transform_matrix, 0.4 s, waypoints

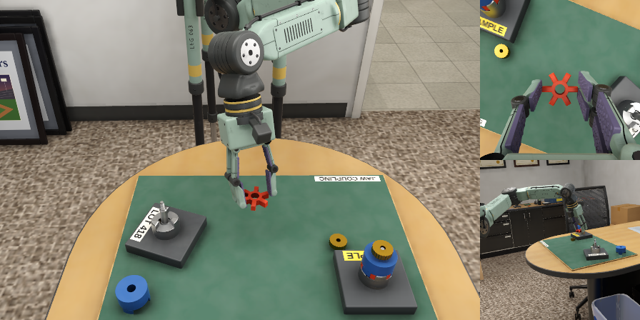R 812 106 138, 32 16 -94, 45 -89 0, 51. Base. Camera 1368 136 674, -76 -8 -64, -9 100 -1
matrix: 0.835 0.451 0.316 0.812 0.422 -0.893 0.160 0.106 0.355 0.000 -0.935 0.138; gripper: 0.051
base: 0.000 0.000 0.000

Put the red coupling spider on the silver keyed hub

matrix: 0.895 0.291 0.337 0.828 0.273 -0.957 0.101 -0.037 0.352 0.001 -0.936 0.158; gripper: 0.041
